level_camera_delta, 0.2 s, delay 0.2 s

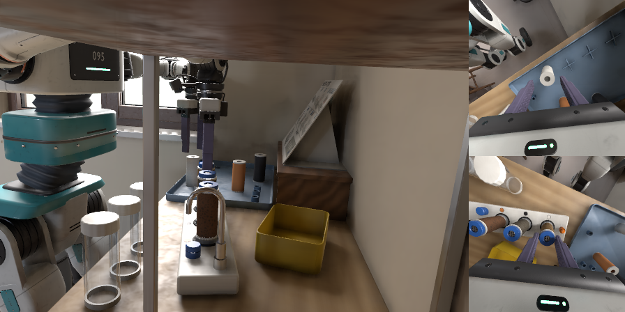R -58 213 871, 0 100 0, -10 0 99, 43. L -130 238 1189, 0 100 -1, 52 1 85, 70. Base. Camera 381, 1 21 98, 100 -5 0

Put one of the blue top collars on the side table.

R500496500500500500494 L500500500 B500500500
